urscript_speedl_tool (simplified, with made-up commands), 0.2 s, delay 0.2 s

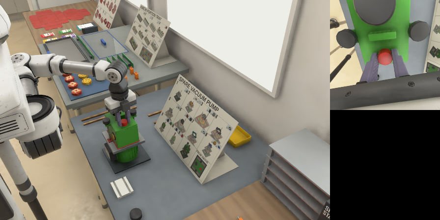R -188 724 897, 0 100 0, 81 0 58, 27. Base. Camera 953, -2 60 80, 100 3 0

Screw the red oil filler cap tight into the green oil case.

speedl(in_tool([0.002, 0.000, -0.001, -0.01, -0.02, 1.29]), a=5)
rq_move(255)
set_base([0.000, 0.000, 0.00])
